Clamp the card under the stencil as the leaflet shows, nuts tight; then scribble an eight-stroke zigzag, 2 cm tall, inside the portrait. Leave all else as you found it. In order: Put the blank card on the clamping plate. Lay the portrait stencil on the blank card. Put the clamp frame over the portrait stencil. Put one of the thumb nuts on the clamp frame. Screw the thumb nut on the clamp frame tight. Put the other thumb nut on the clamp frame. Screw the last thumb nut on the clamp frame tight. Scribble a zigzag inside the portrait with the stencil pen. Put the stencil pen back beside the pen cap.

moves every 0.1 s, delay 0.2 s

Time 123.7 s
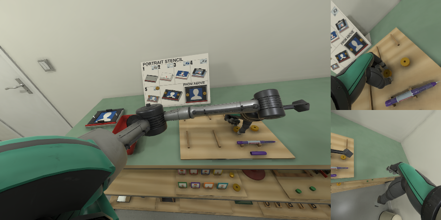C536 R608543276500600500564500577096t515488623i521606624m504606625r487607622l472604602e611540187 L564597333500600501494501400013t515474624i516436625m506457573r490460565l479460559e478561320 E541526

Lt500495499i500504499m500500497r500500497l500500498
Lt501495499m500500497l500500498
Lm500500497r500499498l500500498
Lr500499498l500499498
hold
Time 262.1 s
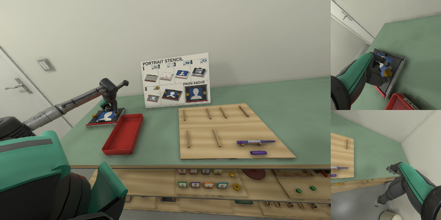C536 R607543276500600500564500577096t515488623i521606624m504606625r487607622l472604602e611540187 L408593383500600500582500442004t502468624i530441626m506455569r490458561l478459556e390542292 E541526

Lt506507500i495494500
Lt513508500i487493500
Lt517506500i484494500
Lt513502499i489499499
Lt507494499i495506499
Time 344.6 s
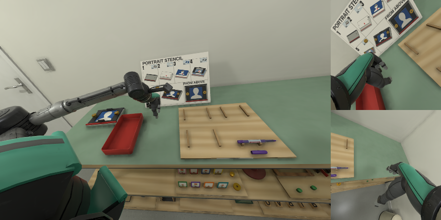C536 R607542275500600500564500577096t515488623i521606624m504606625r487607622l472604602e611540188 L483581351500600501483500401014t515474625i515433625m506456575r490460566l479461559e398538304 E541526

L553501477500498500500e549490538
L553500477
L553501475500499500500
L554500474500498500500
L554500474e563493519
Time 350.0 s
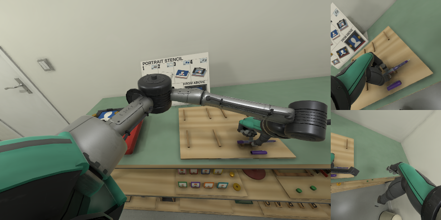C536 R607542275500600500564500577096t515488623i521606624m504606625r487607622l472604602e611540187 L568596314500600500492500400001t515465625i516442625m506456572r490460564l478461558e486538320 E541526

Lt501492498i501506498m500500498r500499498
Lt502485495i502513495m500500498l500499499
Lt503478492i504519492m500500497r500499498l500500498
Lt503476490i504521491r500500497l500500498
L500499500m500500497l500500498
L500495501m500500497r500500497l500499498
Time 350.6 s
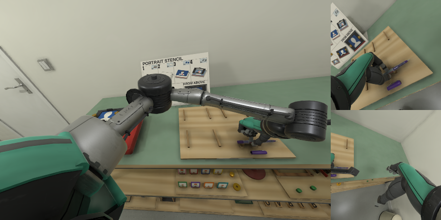C536 R607542275500600500564500577096t515488623i521606624m504606625r487607622l472604602e611540188 L567596314500600500493500400000t516464625i518443625m507456568r490459561l479460555e486538320 E541526

L500490501t502477491m500500497l500499498
L498484501r500499498l500499498
L496481501m500499498
L495482502
L494484502r499499499l500499499
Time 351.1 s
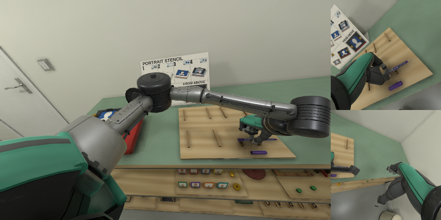C536 R607542275500600500564500577096t515488623i521606624m504606625r487607622l472604602e611540187 L567590315500600500493500400000t514464624i516443625m507456564r491459557l478459552e485535321 E541526

L495487502
L495490501e497492501
L497494500
hold
hold
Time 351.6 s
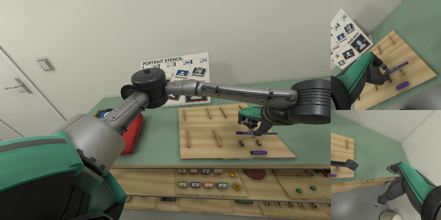C536 R607542276500600500564500577096t515488623i521606624m504606625r487607622l472604602e611540188 L565585315500600500492500400000t514463624i516443625m507455563r490458557l478458551e483532322 E541526

hold
L500484501
L497469502t505477491r500499499
L487464506502502501500e486479503
L474472511503506503500e473474506
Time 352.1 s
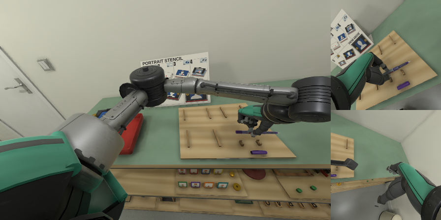C536 R607542276500600500564500577096t515488623i521606624m504606625r487607622l472604602e611540187 L565580316500600500493500400000t514463624i516443625m507455563r490458556l478458551e482530322 E541526

L462484518505509504500e458478510
L454494522506511505500
L449500524506512507500
L447500525506512507500
L446500524506512506500
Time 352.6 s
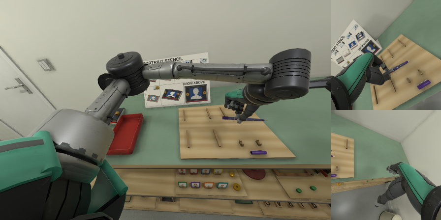C536 R607543276500600500564500577096t515488623i521606624m504606625r487607622l472604602e611540188 L548571324495600508479507402000t515464625i516443625m507455563r490457556l478458551e462523326 E541526

L446500524507512506500e436504496
L447500524507512506500e434509491
L447500525506512507500
L447500526506512507500
L448497526506512506500
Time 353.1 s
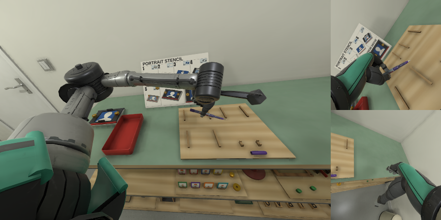C536 R607543275500600500564500577096t515488623i521606624m504606625r487607622l472604602e611541188 L518572338487597522456514411000t515464625i516443625m507455563r490457556l478458551e429528324 E541526

L448499524506512506500
L448500524507512506500
L448500524507512506500
L448499524507512506500
L447500525507512506500
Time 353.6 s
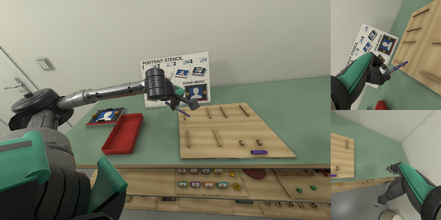C536 R607542275500600500564500577096t515488623i521606624m504606625r487607622l472604602e611540187 L492570350483592536437518425000t515464625i516443625m507455563r490457556l478458551e399538304 E541526

L446501525507512506500e469518447
L446502525506512506500e476517449
L447502525506512506500e482514455
L447501525507512506500e487510461
Re500498499 L446501525507512506500e491505467
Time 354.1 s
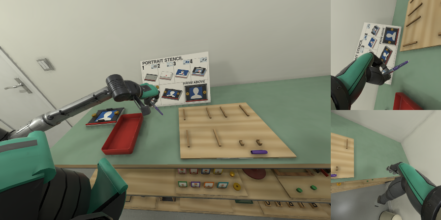C536 R607542275500600500564500577096t515488623i521606624m504606625r487607622l472604602e611540187 L465570363483585550421518442000t515464625i516443625m507455563r490457556l478458551e384547279 E541526

L446502525507512506500e494502473
L446502524507512506500e497503479
L445500524507512506500e499506487
L445500525507512506500e500510495
L446499525507513506500e502509503
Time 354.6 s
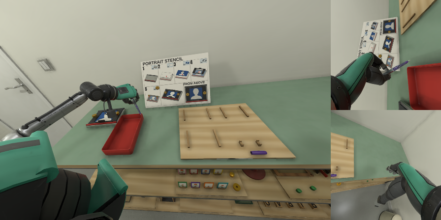C536 R607543276500600500564500577096t515488623i521606624m504606625r487607622l472604602e611540187 L438572376486577562409515462000t515464625i516443625m507455563r490457556l478458551e382550266 E541526

L447502524506513507500e504512509
L447501524507512507500
L448500525507512506500
L448500524507512506500
L450499523506512506500
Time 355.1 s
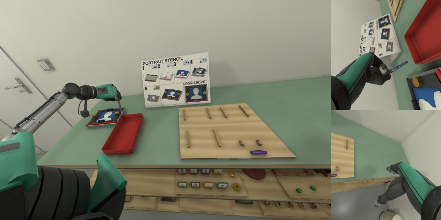C536 R607542276500600500564500577096t515488623i521606624m504606625r487607622l472604602e611540187 L413571388493569572402509481000t515464625i516443625m507455563r490457556l478458551e384555271 E541526

L453500522506510506500
L459501520505509506500
L471507514504506504500
L482512507502503503500
L491512503
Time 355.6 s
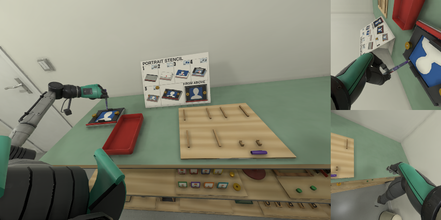C536 R607542276500600500564500577096t515488623i521606624m504606625r487607622l472604602e611540187 L391571399502561579400501501000t515464625i516443625m507455563r490457556l478458551e388552286 E541526

L497508501
hold
L500502500
L500501500
L500501499
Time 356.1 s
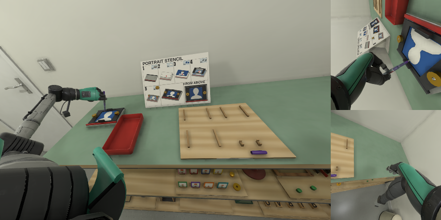C536 R607542275500600500564500577096t515488623i521606624m504606625r487607622l472604602e611540187 L388576400502560580400500502000t515464625i516443625m507455563r490457556l478458551e389552287 E541526

hold
hold
hold
L499502500
L498505501
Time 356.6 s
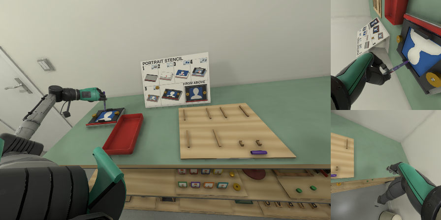C536 R607542275500600500564500577096t515488623i521606624m504606625r487607622l472604602e611540187 L388576400502560580400500502000t515464625i516443625m507455563r490457556l478458551e389552287 E541526

L498507501
L499506501
hold
hold
hold
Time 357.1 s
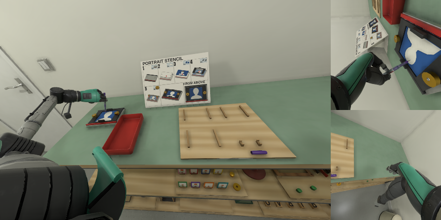C536 R607542275500600500564500577096t515488623i521606624m504606625r487607622l472604602e611540187 L387579400502560580400500502000t515464625i516443625m507455563r490457556l478458551e389552288 E541526

L500500499
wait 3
L500501502t504476490i504523489
L500503503t504475490i504524489
L499503503
L499503501
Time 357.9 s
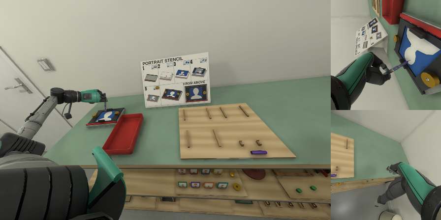C536 R607542275500600500564500577096t515488623i521606624m504606625r487607622l472604602e611540187 L387579401502560580400500502000t515464625i517443625m507455563r490457556l478458551e389552288 E541526

hold
L500501499
hold
L500501500
hold
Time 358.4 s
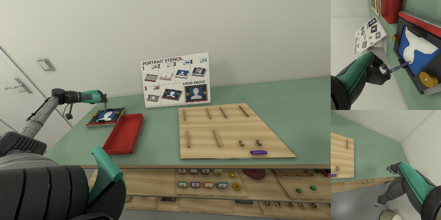C536 R607542275500600500564500577096t515488623i521606624m504606625r487607622l472604602e611540187 L387581401501560580400500502000t515462624i518445625m507455563r490457556l478458551e390552288 E541526

hold
hold
L501500500t505478491
hold
L501501500
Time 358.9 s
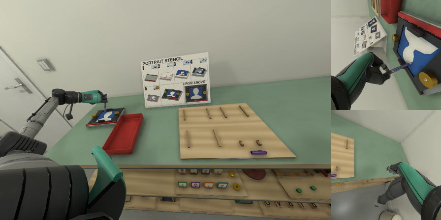C536 R607542275500600500564500577096t515488623i521606624m504606625r487607622l472604602e611540187 L387581401502560580400500502000t515462624i518445625m507455563r490457556l478458551e390552289 E541526

hold
L501501500
L501500499
L502500495
L503500490
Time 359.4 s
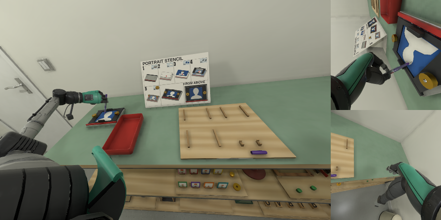C536 R607542276500600500564500577096t515488623i521606624m504606625r487607622l472604602e611540187 L387581401502560580400500502000t515462625i518445625m507455563r490457556l478458551e390553288 E541526

L503500488t506476490
L503500489
L503500498
L503501509500501499500
L503500516
